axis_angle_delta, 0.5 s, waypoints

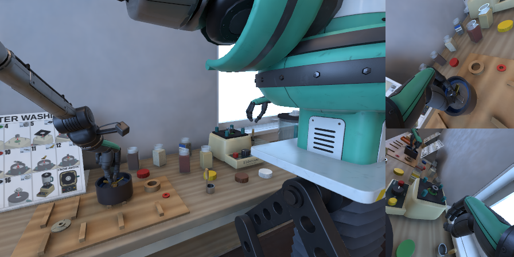R 539 -271 150, 12 24 -96, 42 87 26, 10, tips 15 35 124, 21 59 125, 4 60 125, -12 60 122, -27 62 109. L 363 403 73, 0 1 -100, -90 44 1, 4, tips 15 -32 124, 16 -58 125, 7 -45 63, -10 -43 56, -22 -42 51. Base. Camera -214 372 343, 90 -36 -24, -38 -92 -3

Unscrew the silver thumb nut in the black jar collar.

right position: 0.0 0.0 0.0; gripper: 1.0; thumb: 0.0 0.0 0.0; index: 0.0 0.0 0.0; middle: 0.0 0.0 0.0; ring: 0.0 0.0 0.0; little: 0.0 0.0 0.0
left position: 0.0 0.0 -0.1; rotation: 0.00 0.00 1.00 23.5; gripper: 0.0; thumb: 0.2 -1.4 -0.4; index: 0.2 1.4 -0.5; middle: 0.0 0.1 0.0; ring: 0.0 0.0 0.0; little: 0.0 0.0 0.0
base: 0.0 0.0 0.0
